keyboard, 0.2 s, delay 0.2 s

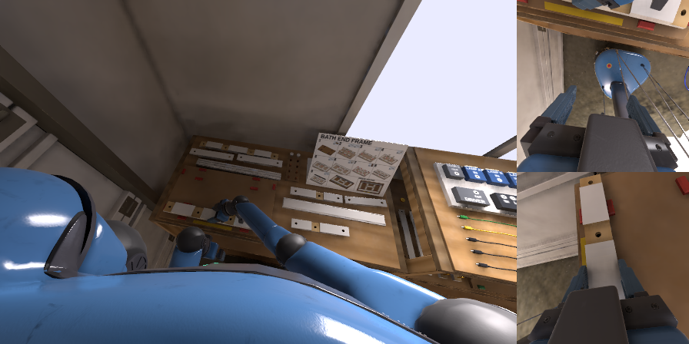R -225 885 315, -68 73 6, 19 10 98, 56. L -185 756 116, 0 100 0, 98 0 -20, 94. Base. Head 12 57. Camera 1744, 0 84 54, 100 0 0

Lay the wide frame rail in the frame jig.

R> f1 w4 l1 x10
